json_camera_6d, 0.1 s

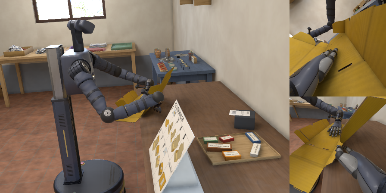R 16 126 1938, -44 80 40, 33 -27 91, 39, tips 59 94 70, 27 143 97, 4 153 102, -18 145 97, -40 123 85. L 3 87 2275, 0 100 -2, 22 2 98, 31, tips 56 -104 74, 27 -144 96, 4 -154 100, -18 -145 97, -40 -123 85. Base. Camera 1517, -6 -95 -31
{"right": {"position": [0.016, 0.126, 1.938], "rotation": [-0.837, -0.529, 0.143, 0.326, -0.271, 0.906], "gripper": 0.039, "thumb": [0.059, 0.094, 0.070], "index": [0.027, 0.143, 0.097], "middle": [0.004, 0.153, 0.102], "ring": [-0.018, 0.145, 0.097], "little": [-0.040, 0.123, 0.085]}, "left": {"position": [0.003, 0.087, 2.275], "rotation": [-0.976, 0.008, 0.217, 0.217, 0.019, 0.976], "gripper": 0.031, "thumb": [0.056, -0.104, 0.074], "index": [0.027, -0.144, 0.096], "middle": [0.004, -0.154, 0.100], "ring": [-0.018, -0.145, 0.097], "little": [-0.040, -0.123, 0.085]}, "base": [0.000, 0.000, 0.000]}

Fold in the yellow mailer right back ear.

{"right": {"position": [0.019, 0.138, 1.918], "rotation": [-0.881, -0.465, 0.085, 0.265, -0.336, 0.904], "gripper": 0.039, "thumb": [0.059, 0.094, 0.070], "index": [0.027, 0.143, 0.097], "middle": [0.004, 0.152, 0.102], "ring": [-0.018, 0.145, 0.097], "little": [-0.040, 0.123, 0.085]}, "left": {"position": [0.003, 0.090, 2.277], "rotation": [-0.976, 0.004, 0.216, 0.216, -0.001, 0.976], "gripper": 0.015, "thumb": [0.056, -0.104, 0.074], "index": [0.027, -0.141, 0.099], "middle": [0.003, -0.148, 0.108], "ring": [-0.018, -0.144, 0.097], "little": [-0.040, -0.124, 0.085]}, "base": [0.000, 0.000, 0.000]}
